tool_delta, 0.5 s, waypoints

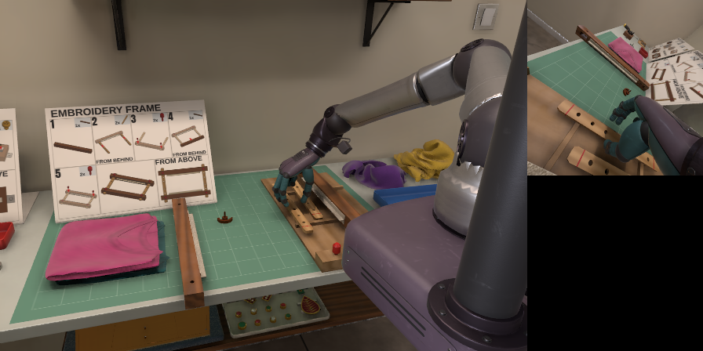R 89 484 947, 0 100 0, -96 0 -28, 36, tips 15 21 124, 23 72 126, 6 73 126, -10 40 66, -21 39 60. Base. Camera 538, 1 40 92, 100 -2 0

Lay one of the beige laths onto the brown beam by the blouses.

R497501525500500500499t501500500i500500500m500500500r500500500l500500500 B500500500
